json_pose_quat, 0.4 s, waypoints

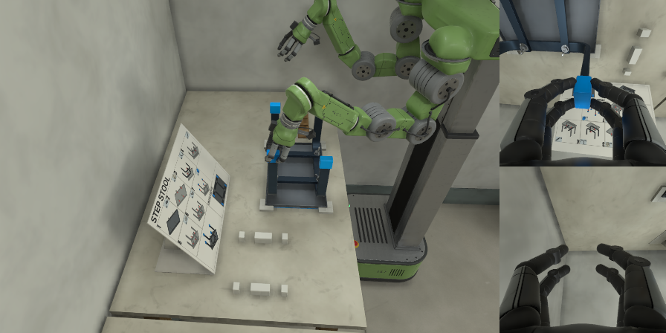R 540 -248 1124, 61 1 -79, -2 100 0, 42, tips 18 -29 147, 18 29 146, -18 29 146, -18 -29 146. L 565 353 1089, 31 -8 -95, 1 100 -8, 18, tips 18 18 145, 18 -16 145, -18 -17 145, -18 17 145. Base. Camera 546 1182 1874, 8 -70 -71, -100 -8 -4
{"right": {"position": [0.540, -0.248, 1.124], "rotation": [0.323, -0.011, 0.946, 0.003], "gripper": 0.042, "thumb": [0.018, -0.029, 0.147], "index": [0.018, 0.029, 0.146], "middle": [-0.018, 0.029, 0.146], "ring": [-0.018, -0.029, 0.146]}, "left": {"position": [0.565, 0.353, 1.089], "rotation": [0.157, 0.001, 0.987, -0.041], "gripper": 0.018, "thumb": [0.018, 0.018, 0.145], "index": [0.018, -0.016, 0.145], "middle": [-0.018, -0.017, 0.145], "ring": [-0.018, 0.017, 0.145]}, "base": [0.000, 0.000, 0.000]}

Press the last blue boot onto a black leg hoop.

{"right": {"position": [0.540, -0.247, 1.124], "gripper": 0.043, "index": [0.018, 0.030, 0.146]}, "left": {"position": [0.565, 0.353, 1.078], "gripper": 0.003, "thumb": [0.018, -0.008, 0.132], "index": [0.018, 0.018, 0.127], "middle": [-0.018, 0.016, 0.128], "ring": [-0.018, -0.018, 0.125]}}
